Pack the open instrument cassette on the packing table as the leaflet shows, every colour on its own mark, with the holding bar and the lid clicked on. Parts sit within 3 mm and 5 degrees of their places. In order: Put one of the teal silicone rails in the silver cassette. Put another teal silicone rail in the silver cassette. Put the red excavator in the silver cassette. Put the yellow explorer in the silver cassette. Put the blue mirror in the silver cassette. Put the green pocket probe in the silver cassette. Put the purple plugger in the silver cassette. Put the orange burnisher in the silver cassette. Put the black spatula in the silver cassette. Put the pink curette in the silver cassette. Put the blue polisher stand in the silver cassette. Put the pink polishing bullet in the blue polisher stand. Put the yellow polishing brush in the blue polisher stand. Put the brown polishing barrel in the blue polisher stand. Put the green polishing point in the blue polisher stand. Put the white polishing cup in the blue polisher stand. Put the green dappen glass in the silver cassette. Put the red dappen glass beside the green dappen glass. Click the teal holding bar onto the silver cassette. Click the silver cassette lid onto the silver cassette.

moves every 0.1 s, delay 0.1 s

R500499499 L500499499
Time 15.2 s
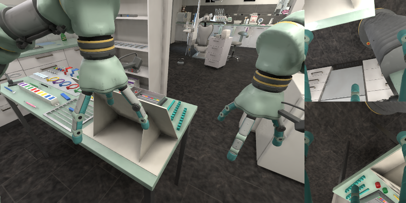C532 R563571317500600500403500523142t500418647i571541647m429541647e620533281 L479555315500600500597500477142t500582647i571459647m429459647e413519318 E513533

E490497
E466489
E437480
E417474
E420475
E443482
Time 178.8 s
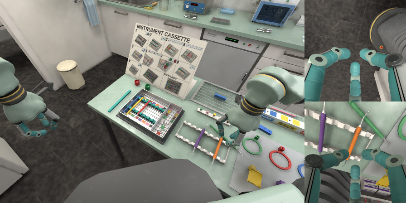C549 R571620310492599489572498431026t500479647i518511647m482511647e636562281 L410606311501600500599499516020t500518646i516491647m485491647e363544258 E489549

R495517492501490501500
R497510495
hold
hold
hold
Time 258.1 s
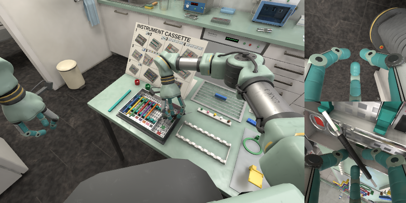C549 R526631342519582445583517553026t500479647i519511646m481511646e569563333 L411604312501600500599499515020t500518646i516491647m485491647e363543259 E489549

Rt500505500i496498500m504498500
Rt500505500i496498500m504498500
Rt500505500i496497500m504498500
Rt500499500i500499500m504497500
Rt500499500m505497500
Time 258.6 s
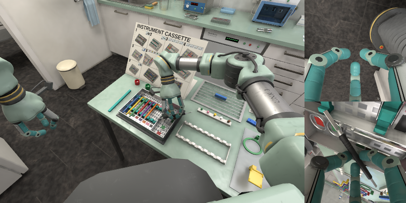C549 R526631342519582445583517553014t500486647i514508647m487508647e569563333 L411604312501600500599499515020t500518646i516491647m485491647e363543259 E489549

Ri500500499m505497499
Rm506497499
Rt500502499i497499499m504499498
Rt500505498i494497498m506497497
Rt500504498
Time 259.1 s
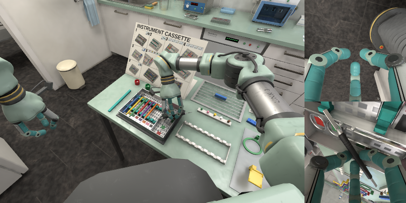C549 R526631342519582445583517553013t500485647i515508647m490505648e569563333 L411604312501600500599499515020t500518646i516491647m485491647e363543260 E489549

hold
Rm506498497
hold
hold
R500496499
R500494500
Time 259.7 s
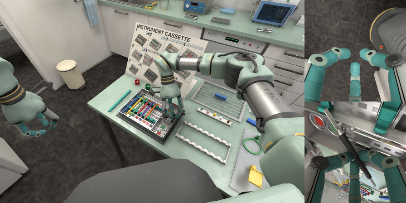C549 R526631342519582445583517553010t500488646i514508647m489505648e569563333 L411604312501600500599499515020t500518646i516491647m485491647e363543260 E489549

R500490500
R499487501
R498488501501497502500
R496490501503494503500
R495494500505490505500e499499500
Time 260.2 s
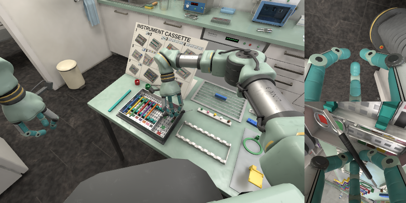C549 R525627343519582446583517554009t500488646i514508647m491504647e569561333 L411604312501600500599499515020t500518646i516491647m485491647e363543259 E489549

R495495499506488506500t500501500i494497497m505500498
R496496499507487507500
R495497499507487508500
R495497499507487508500
R495496499507487507500
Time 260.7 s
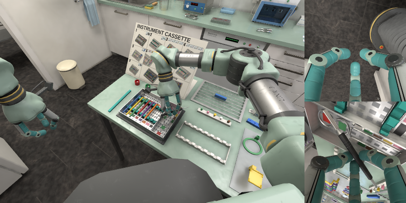C549 R522627343520588457570518569009t500487646i514508647m491504647e570561334 L410605311501600500599499516020t500518646i516491647m485491647e363544257 E489549

R495496499508487507500
R494497499508487507500
R494498499507487508500
R494498499507487507500m505501498
R494498499507487507500
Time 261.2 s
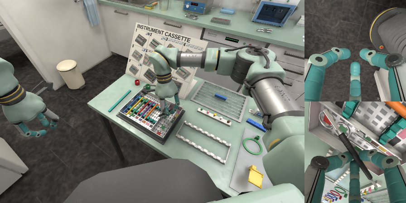C549 R519626344518594470553516583009t500487646i514508647m491504647e572559333 L410605311501600500599499516020t500518646i516491647m485491647e363544257 E489549

R493499500507487507500t500502499m504499498
R492500501507487508500
R491501502507487508500
R491503501507487508500
R491504500507487507500
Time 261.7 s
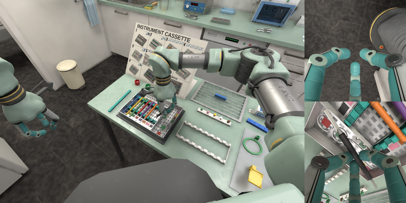C549 R515627345512598483535512593009t500488646i514508647m491504646e575559333 L410605311501600500599499516020t500518646i516491647m485491647e363544258 E489549

R491504500508487507500
R491503500507487507500
R492503500507488507500
R494503500505490506500
R496502500505492504500
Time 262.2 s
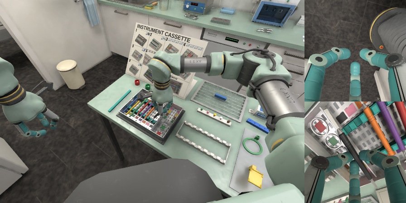C549 R511629346504600495515505599009t500488646i514507647m491503646e577561332 L410605311501600500599499516020t500518646i516491647m485491647e363544258 E489549

R497500500503494503500
hold
hold
hold
hold
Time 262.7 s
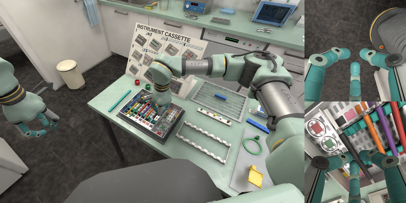C549 R509629346500600499507501600009t500488646i514507647m491503646e578562332 L410605311501600500599499516020t500518646i516491647m485491647e363544258 E489549

R500499498
R499500497501499500500
R499500496
R499501496500498500500
R500501497
R501503497
R501504498
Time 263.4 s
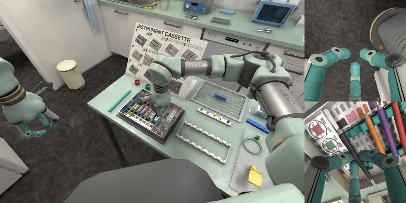C549 R509630345500600499505501600009t500488646i514507647m491503646e577562332 L410605311501600500599499516020t500518646i516491647m485491647e363544258 E489549

R502505498
R501504499
R501504499
hold
R501502499
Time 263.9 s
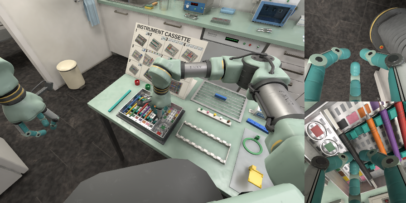C549 R509632345500600499505501600009t500488646i514507647m491503646e577564332 L410605311501600500599499516020t500518646i516491647m485491647e363544258 E489549

R501498499
Ri495497498m504501499
hold
hold
hold
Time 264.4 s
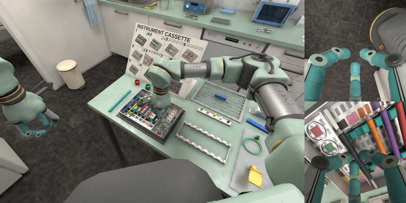C549 R509632345500600499505501600009t500488646i514507647m491503646e577564332 L410605311501600500599499516020t500518646i516491647m485491647e363544258 E489549

hold
Ri494498497m504500498
Rt500499500i496499498m501501499
Rt500496500i500501499m496504500
Rt500494501i502502500m493506501
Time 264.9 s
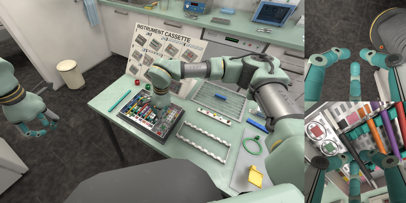C549 R509632345500600499505501600010t500487646i514508647m491503646e577564332 L410605311501600500599499516020t500518646i516491647m485491647e363544258 E489549

Rt500494501m493506501
Rm493506501
Rt500499500m493505502
R502500500m493505502
hold
Rm493505503
hold
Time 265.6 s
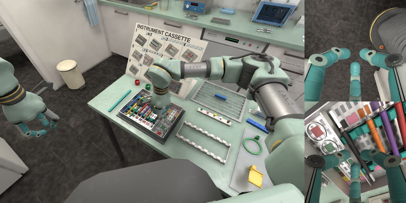C549 R509632345500600499505501600020t500481647i516510647m486508645e577563332 L410605311501600500599499516020t500518646i516491647m485491647e364544258 E489549

Rm492505504
hold
R502500499
Rm491506504
R503499498
R505499498m491506505
R506499497
R500499499m497501502
R498498500m504497498
Rm506496497
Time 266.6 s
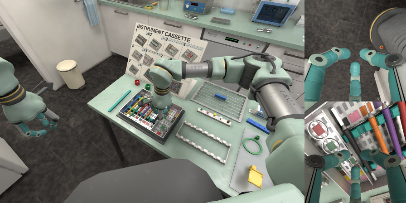C549 R510632344500600499505501600027t500481647i516510647m477514650e578563331 L410605311501600500599499516020t500518646i516491647m485491647e363544258 E489549

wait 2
R501499499
hold
R502499499
hold
R503499498
R504499497
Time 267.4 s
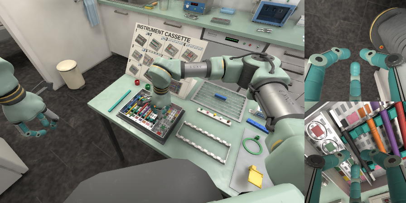C549 R509632345500600499505501600022t500481647i516510647m483510647e577563332 L410605311501600500599499516020t500518646i516491647m485491647e363544258 E489549

R505499496
R506499496
R505499497
R505500497
R503501498
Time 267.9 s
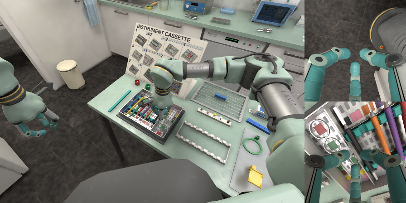C549 R510632344500600499505501600022t500481647i516510647m483510647e579563331 L410605311501600500599499516020t500518646i516491647m485491647e363544258 E489549

R502503498
R501503499
R501503500
R501502500
R501499499
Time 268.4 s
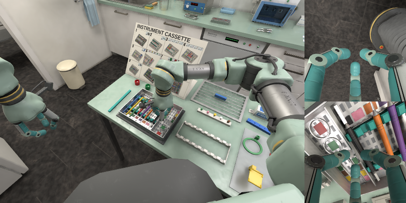C549 R511633343500600499505501600022t500481647i516510647m483510647e579564331 L410605311501600500599499516020t500518646i516491647m485491647e363544258 E489549

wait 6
R500498500
R501498500
hold
R502499500
hold
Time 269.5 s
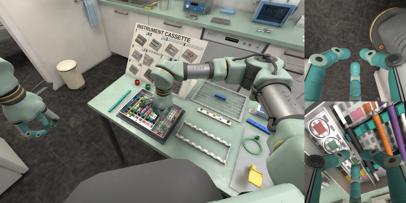C549 R511633344500600499505501600022t500481647i516510647m483510647e579564331 L410605311501600500599499516020t500518646i516491647m485491647e363544258 E489549

R502500501
hold
hold
R501499499
hold
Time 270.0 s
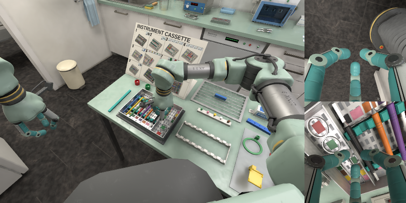C549 R511633344500600499505501600022t500481647i516510647m483510647e580564331 L410605311501600500599499516020t500518646i516491647m485491647e363544258 E489549

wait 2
R500497498
R499495497i500499500
R497494494501498500500
R496495491501496500500
R495497488501494500500
R494498487500493500500
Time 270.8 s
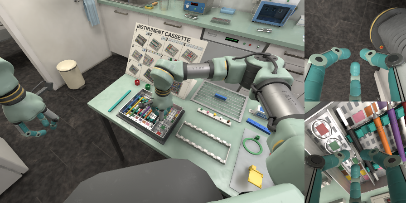C549 R510632342500600500503500600022t500481647i516509647m483510647e579563331 L410605311501600500599499516020t500518646i516491647m485491647e363544258 E489549

R493499486500492500500i500501500
R492500485500492500500
R492500485500492500500
R492499486500492501500
R492498486500492501500
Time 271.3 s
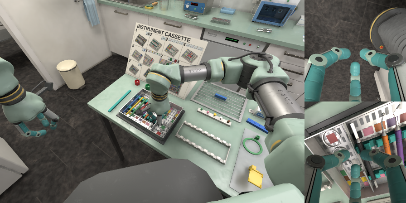C549 R507632337500600500491500600022t500481647i516510647m483510647e576563332 L410605311501600500599499516020t500518646i516491647m485491647e363544258 E489549

R492497486500493500500
R493497487500494500500
R494498489500495500500
R496499491500495500500
R497499493
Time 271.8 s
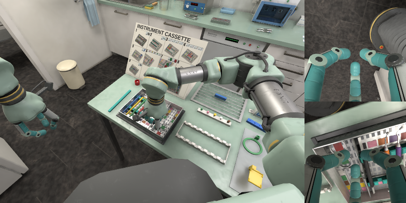C549 R503631332500600500482500598022t500481647i516510647m483510647e573562333 L410605311501600500599499516020t500518646i516491647m485491647e363544258 E489549

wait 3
R501499499
hold
R501500499
R501501499
R501502498
R501502498
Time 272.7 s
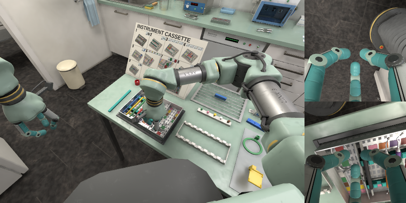C549 R503632331500600500480500598022t500481647i516510647m483510647e572563333 L410605311501600500599499516020t500518646i516491647m485491647e363544258 E489549

R502502499
R502502500
R502503500
R501503499
R501503499
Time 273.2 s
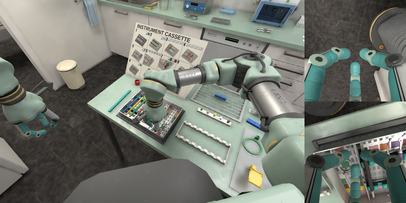C549 R503633331500600500480500598022t500481647i516510647m483510647e572563333 L410605311501600500599499516020t500518646i516491647m485491647e363544258 E489549

R502502499
R502501499
hold
hold
hold
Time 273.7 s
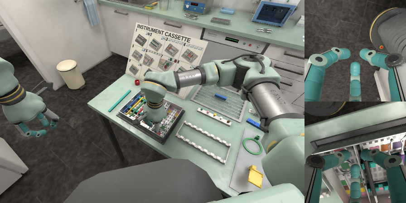C549 R503634331500600500480500598022t500481647i516510647m483510647e572564333 L410605311501600500599499516020t500518646i516491647m485491647e363544258 E489549

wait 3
R501498500
hold
hold
R502498500
hold
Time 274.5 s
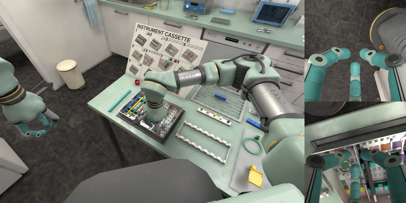C549 R503634331500600500480500598022t500481647i516510647m483510647e572564333 L410605311501600500599499516020t500518646i516491647m485491647e363544258 E489549

hold
hold
R501499500
R502498501
hold
hold
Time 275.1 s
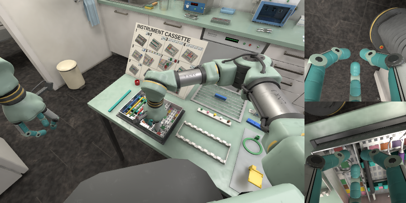C549 R503634331500600500479500598022t500481647i516510647m483510647e573564333 L410605311501600500599499516020t500518646i516491647m485491647e363544258 E489549

R501499499
Ri500499500
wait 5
R501499500
R502498500i499500500
R502498501
hold
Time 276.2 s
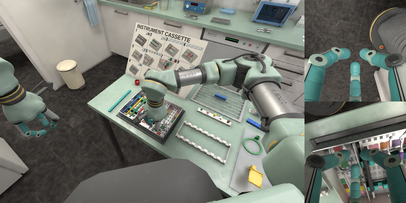C549 R503634332500600500479500598022t500481647i516509647m483510647e573564333 L410605311501600500599499516020t500518646i516491647m485491647e363544258 E489549

hold
hold
R501499500
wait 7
R502500500
hold
hold
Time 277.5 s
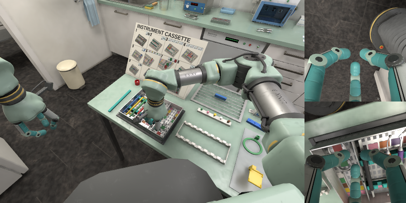C549 R504634332500600500479500598022t500481647i516509647m483510647e573563333 L410605311501600500599499516020t500518646i516491647m485491647e363544258 E489549

R502499500
Ri500500499
R502499500
hold
R502499499
hold
Ri500500501
hold
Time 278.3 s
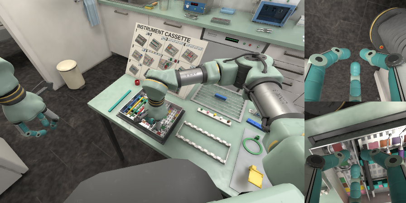C549 R504634333500600500480500598022t500481647i517510646m483510647e573563333 L410605311501600500599499516020t500518646i516491647m485491647e363544258 E489549

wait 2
Ri499499500
R501499500
Ri499499499
hold
R502499500i498500499
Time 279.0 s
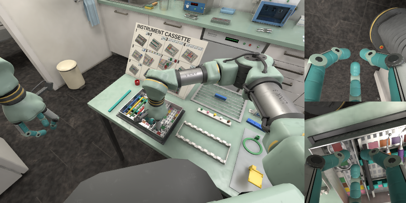C549 R504634333500600500480500598022t500481647i517509647m483510647e573563333 L410605311501600500599499516020t500518646i516491647m485491647e363544258 E489549

R502499501
hold
R501499500
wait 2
R501491498i500499500
R501483497i500499500
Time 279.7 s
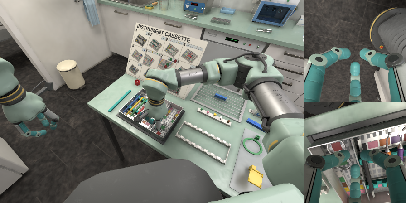C549 R504634333500600500480500598022t500481647i516509646m483510647e573563333 L410605311501600500599499516020t500518646i516491647m485491647e363544258 E489549

R506477498501504501500i501500500
R513478500501509500500
R522482503500515500500
R528485505500519500500e526499492
R531487506500522501500
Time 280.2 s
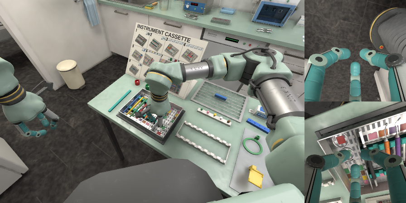C549 R507627333500600501488499599022t500481647i517509646m483510647e577559332 L410605311501600500599499516020t500518646i516491647m485491647e364544258 E489549

R532488506500522500500
R532488507500522500500
R532488506500522500500
R532488506500523500500
R532490505500523500500
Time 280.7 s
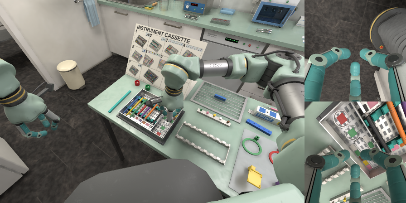C549 R520623336499600501520499598022t500481647i517509647m483510647e590559327 L410607311501600500599499516020t500518646i516491647m485491647e363544258 E489549

R531491505500522500500
R530493505500522500500
R529495504500522500500
R528498503500522500500
R528498502500522500500
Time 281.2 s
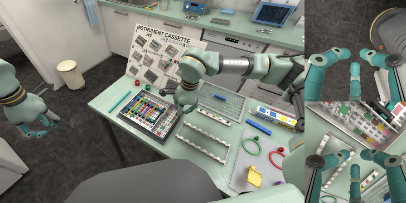C549 R532620339499600501548500588022t500481647i517509647m483510647e601558322 L410607311501600500599499516020t500518646i516491647m485491647e363544258 E489549

R529499501500522500500
R530498502500522500500
R530498503500522500500
R529498504500522500500
R529498503500522500500
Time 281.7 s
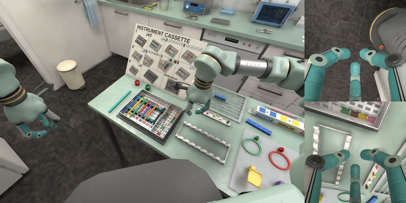C549 R544620340499600501573500568022t500481647i517509647m483510647e611559315 L410607311501600500599499516020t500518646i516491647m485491647e363544258 E489549

R529498502500522500500
R530498502500522500500
R530497502500523500500
R530497502500523500500
R529497501500522500500
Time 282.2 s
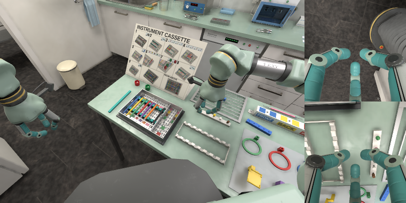C549 R557619342499600501593500538022t500481647i517509647m483510647e619559307 L410607311501600500599499516020t500518646i516491647m485491647e363544258 E489549

R529498501500522500500
R528499500500522500500
R528499500500522500500
R528499501500522500500
R528499502500522500500
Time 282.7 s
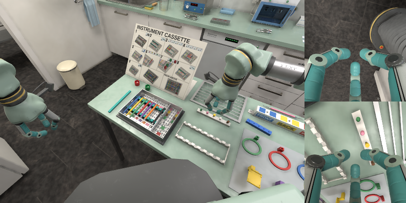C549 R569619343499600501600501505022t500481647i517509647m483510647e626559299 L410607311501600500599499516020t500518646i516491647m485491647e363544258 E489549

R528499503500522500500
R528499503500522500500
R529499503500522500500
R529500502500522500500
R530500501500522499500
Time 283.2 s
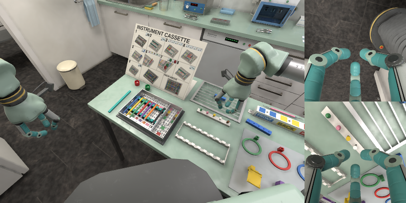C549 R581619345499600500596501473022t500481647i517509647m483510647e630558293 L410607311501600500599499516020t500518646i516491647m485491647e363544258 E489549

R531500501500523499500
R531499502500523500500
R531498502501522500500
R531499502501522500500
R531500503500522500500
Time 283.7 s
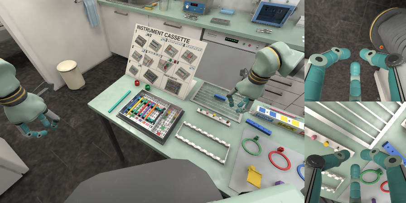C549 R594619346499600500582501443022t500481647i517509647m483510647e634558287 L410607311501600500599499516020t500518646i516491647m485491647e363544258 E489549

R531500503500522500500
R530500503500522500500
R530499502500522499500
R530498502500522500500
R530497501500522500500
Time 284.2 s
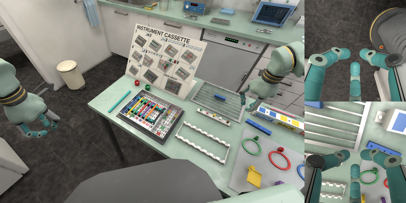C549 R608620348500600501560501420022t500481647i517509647m483510647e636557282 L410607311501600500599499516020t500518646i516491647m485491647e363544258 E489549

R530497500500522500500
R530498500500522500500
R530498501500522499500
R530498501500522499500
R530498502500522499500
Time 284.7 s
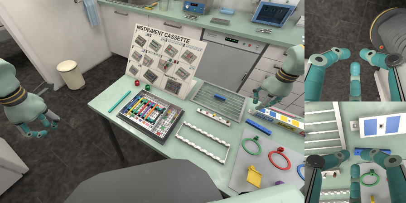C549 R621619349499600500531500405022t500481647i517509647m483510647e637556280 L410606311501600500599499516020t500518646i516491647m485491647e363544258 E489549

R530498502500522500500
R531498503501522500500
R530500503501522500500
R531501503500522500500
R532503504500522500500
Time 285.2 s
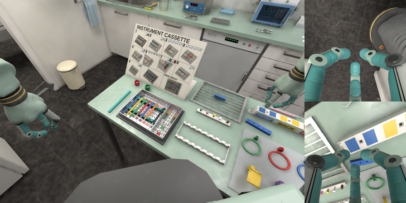C549 R634619352500600501499501400022t500481647i517509647m483510647e637556280 L410607311501600500599499517020t500518646i516491647m485491647e363544257 E489549

R535504505500523500500
R539506506500522499500
R543508506500522499500
R545509507500522499500
R543510507501522500500
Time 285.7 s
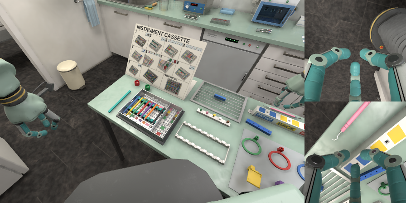C549 R649622354500600500467500406022t500481647i517509647m483510647e635558285 L410607311501600500599499517020t500518646i516491647m485491647e363544257 E489549

R534513507501518500500
R524517505500512499500
R513519503500506499500
R505518500
R501512499
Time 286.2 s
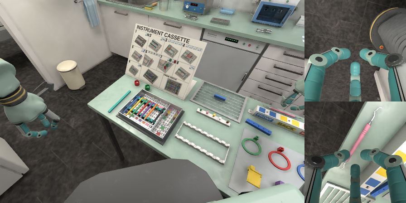C549 R663628357499600500446500416022t500481647i517509647m483510647e628563296 L410607311500600500599500517020t500518646i516491647m485491647e363544257 E489549

hold
hold
hold
R498498498
hold
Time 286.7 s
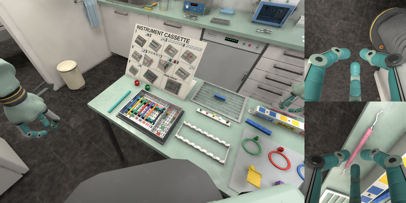C549 R664633358500600500445500416022t500481647i517509647m483510647e627564298 L410607311500600500599500517020t500518646i516491647m485491647e363544257 E489549

hold
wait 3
R498498498
R497497498
hold
R497497498
